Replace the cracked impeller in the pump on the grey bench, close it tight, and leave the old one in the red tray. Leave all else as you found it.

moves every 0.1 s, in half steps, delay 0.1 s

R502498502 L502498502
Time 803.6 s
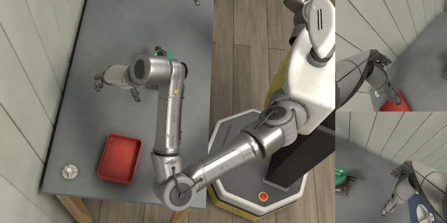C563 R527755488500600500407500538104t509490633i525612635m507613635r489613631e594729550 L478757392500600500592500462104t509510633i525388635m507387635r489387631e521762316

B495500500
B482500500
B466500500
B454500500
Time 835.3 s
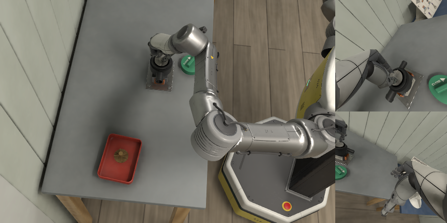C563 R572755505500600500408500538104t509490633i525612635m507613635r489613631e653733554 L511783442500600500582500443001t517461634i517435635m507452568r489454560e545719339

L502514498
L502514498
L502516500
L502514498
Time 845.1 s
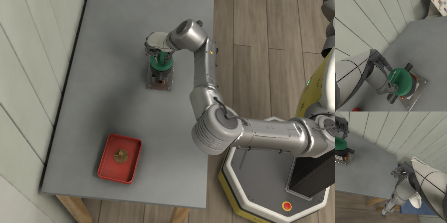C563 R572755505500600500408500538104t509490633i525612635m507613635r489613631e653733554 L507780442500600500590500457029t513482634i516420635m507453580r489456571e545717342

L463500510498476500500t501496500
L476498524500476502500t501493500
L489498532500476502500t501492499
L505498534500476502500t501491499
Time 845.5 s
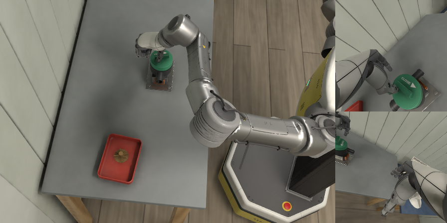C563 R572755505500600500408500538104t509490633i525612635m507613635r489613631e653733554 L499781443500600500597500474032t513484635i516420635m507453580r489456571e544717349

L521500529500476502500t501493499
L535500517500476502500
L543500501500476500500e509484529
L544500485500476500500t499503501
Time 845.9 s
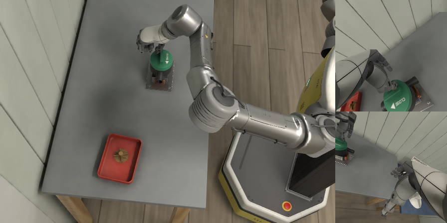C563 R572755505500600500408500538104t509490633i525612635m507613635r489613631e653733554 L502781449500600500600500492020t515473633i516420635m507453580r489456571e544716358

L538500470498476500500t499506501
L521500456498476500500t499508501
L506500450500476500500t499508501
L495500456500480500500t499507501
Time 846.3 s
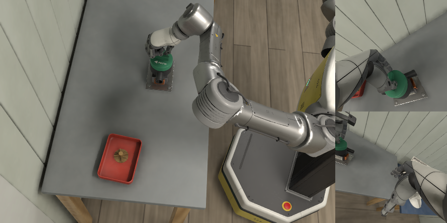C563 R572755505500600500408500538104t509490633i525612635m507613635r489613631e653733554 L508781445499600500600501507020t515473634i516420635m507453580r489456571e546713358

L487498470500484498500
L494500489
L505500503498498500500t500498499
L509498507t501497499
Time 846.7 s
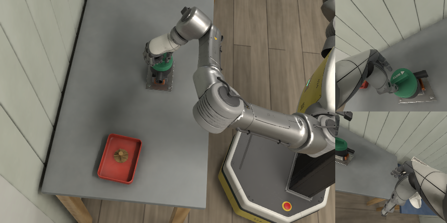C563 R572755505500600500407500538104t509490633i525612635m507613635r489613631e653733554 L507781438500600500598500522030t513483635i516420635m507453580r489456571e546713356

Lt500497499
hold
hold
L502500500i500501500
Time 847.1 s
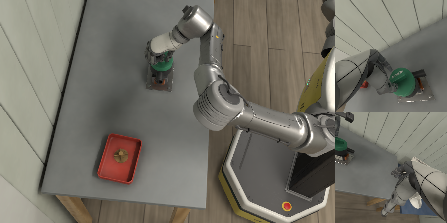C563 R572755505500600500407500538104t509490633i525612635m507613635r489613631e653733554 L508781439500600499598501521026t514479634i516420635m507453580r489456571e546712357

L505500503t501496500i500505500
L507498505
L509498507i500505500
L509500507t500497500i500505500
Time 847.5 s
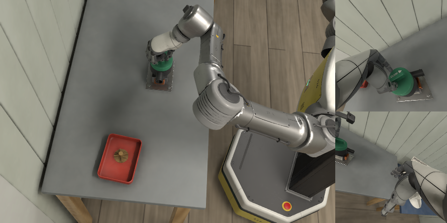C563 R572755505500600500408500538104t509490633i525612635m507613635r489613631e653733554 L509781440500600499598501521021t514476634i516424635m507453580r489456571e546712358

L507500505t500497500i500505500
L507498503i500505500
L507498503t500497500i500505500
Lt500497500i500505500
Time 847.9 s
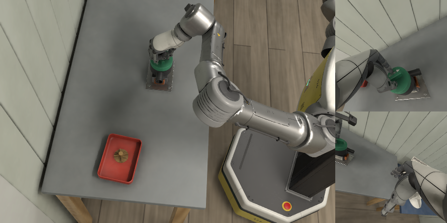C563 R572755505500600500408500538104t509490633i525612635m507613635r489613631e653733554 L510782442500600499598501521015t515473634i516430635m507453580r489456571e546712359

L504500501t500497500i500505500
L504498501t501497500i501505500
L504498501t501496500i501505500
Li501505500
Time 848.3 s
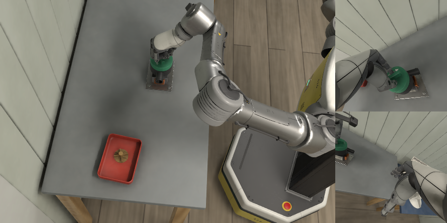C563 R572755505500600500408500538104t509490633i525612635m507613635r489613631e653733554 L511782443500600499598501521009t515469634i517436636m507453580r489456571e546712360

L502500500t500496500i500505500
Lt501497501i500501500
L502498498502502500500t501496500i500500499
L502500498500508500500t501496500
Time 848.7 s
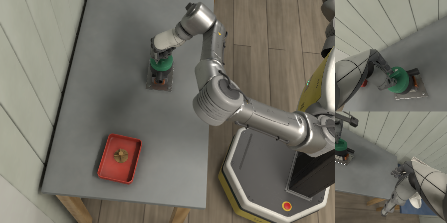C563 R572755505500600500408500538104t509490633i525612635m507613635r489613631e653733554 L511782443500600499598501521003t516465634i517438636m507453580r489456571e546712361

L502500498500514500500t501495500
L502500498500524500500t500493498i501509497e498502478
L502500498500536500500t503476491i505526489m500500497r500500498
L501500496500548500500t505462480i509539478r500500497
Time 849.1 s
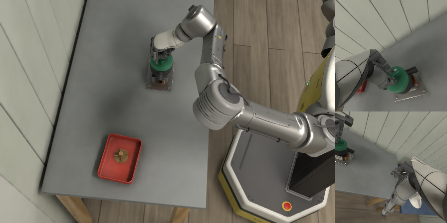C563 R572755505500600500408500538104t509490633i525612635m507613635r489613631e653733554 L511782443500600499600501507000t516462634i517438635m507453580r489456571e546713358

L499498496502554500500t506458476i510543472m500500496r500500497
L502498498502556500500t506458476m500500497r500500497
L502498498502558500500t506459476m500500497r500500497e496516452
L500498498500558498500t505460477m500500497r500500497
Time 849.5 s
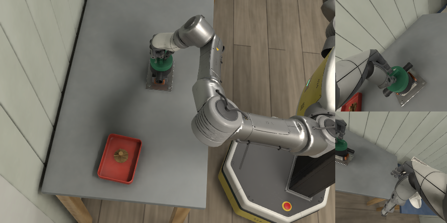C563 R572755505500600500407500538104t509490633i525612635m507613635r489613631e653733554 L511782443499600499595501468000t517460633i517438635m507453576r489456567e545716347

L500498498500558498500t505460477i510544472m500500497r500499497
L500498498502558500500t505460477m500500497r500499497
L500498498502558500500t505460477m500500497r500499497
L500498498500558498500t505461477m500500497r500499497
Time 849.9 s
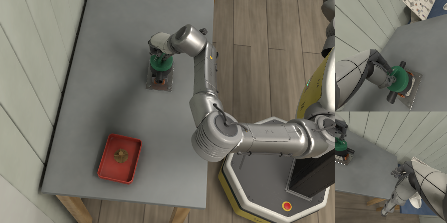C563 R572755505500600500407500538104t509490633i525612635m507613635r489613631e653733554 L511782443499600499574500432000t517459633i517437635m507452572r489455563e545719338

L498498500500554498500t505461478i510545472m500500497e500508488
L498498500502536498500t504462479m500499497r500499499
Lt504462479r500499499
Lt504463479
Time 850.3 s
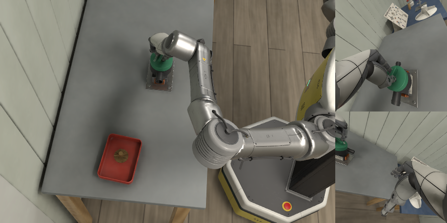C563 R572755504500600500407500538104t509490633i525612635m507613635r489613631e653733554 L512782442499600500552500415000t517458633i516434636m507452569r489454561e545720334

Lt504463479i511549471
L496498503498502500500t502471486i508539481
L496500503498474500500t500490497i502514496
L498500500500446498500t500500499i500499500
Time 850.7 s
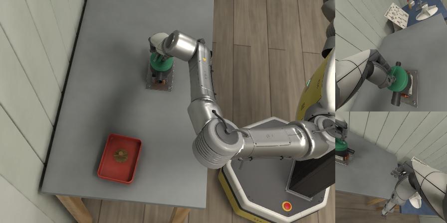C563 R572755505500600500408500538104t509490633i525612635m507613635r489613631e653733554 L512782443499600500555500416000t517459633i516434636m507451568r489454560e545720334

L498498500500440498500t500500499
L498496500500448500500i499497500e500484535
L500490498500464500500t500499499i499497500
L502482498500478500500t500500499i499495500
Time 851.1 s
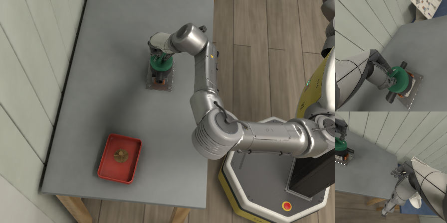C563 R572755505500600500408500538104t509490633i525612635m507613635r489613631e653733554 L511782443500600500583500445004t516463633i516433636m507451568r489454560e545718339

L502466498t499506500i499494500m500501503r500501503
L504450497498496500500t498511501i500492500m500500505r500503506
L516434487t498513501i500491500m499501508r500502508
L533422476t498512501i500491500r500502507
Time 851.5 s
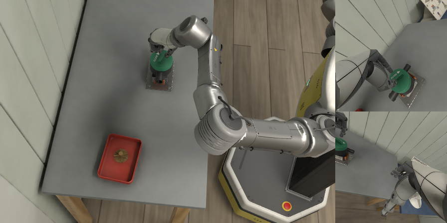C563 R572755505500600500408500538104t509490633i525612635m507613635r489613631e653733554 L512774443500600500587500451015t515470634i516425636m507452572r489456564e547714341

L549420464t498511500i500490499m500499504r500500505e533458466
L560426456t498510500i500490500m500500502r500500503e536460460
L554444461500500500500t498511500i500489500m500501504e529470465
L538460472t498511500i500489500
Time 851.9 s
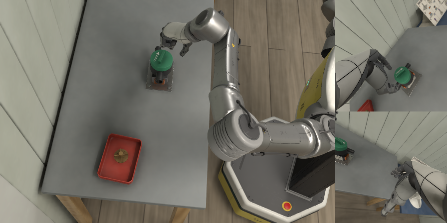C563 R572755505500600500408500538104t509490633i525612635m507613635r489613631e653733554 L521759436499600500587500451033t513482634i516414635m507452577r489456570e553705333

L518480485t498511500i500489500
L507494495t498511500i500489500
Lt498511500i500490500
Lt498511499i500490499
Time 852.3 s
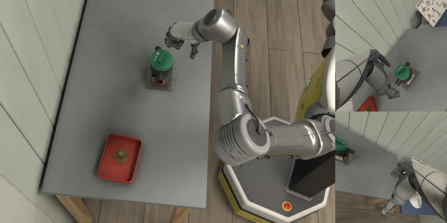C563 R572755505500600500408500538104t509490633i525612635m507613635r489613631e653733554 L526754433500600500587500451057t511498634i516397636m507453580r489456571e556703330

Lt498510499i500492499
hold
hold
hold
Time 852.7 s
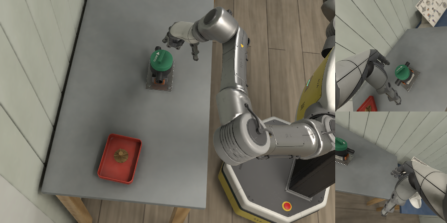C563 R572755505500600500407500538104t509490633i525612635m507613635r489613631e653733554 L526754433500600500587500451072t509510633i516389635m507453580r489456571e556703330

hold
L502498498
hold
hold
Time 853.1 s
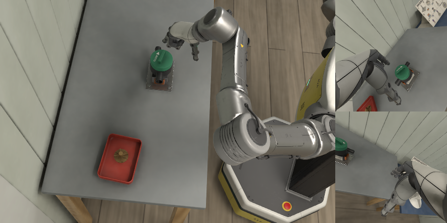C563 R572755505500600500408500538104t509490633i525612635m507613635r489613631e653733554 L526754433500600500587500451072t509510633i516390635m507453580r489456571e556703330

hold
hold
hold
hold
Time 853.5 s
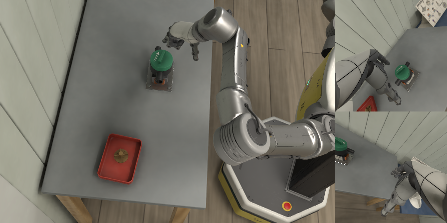C563 R572755505500600500408500538104t509490633i525612635m507613635r489613631e653733554 L526754433500600500587500451072t509510633i516390635m507453580r489456571e556703330

done
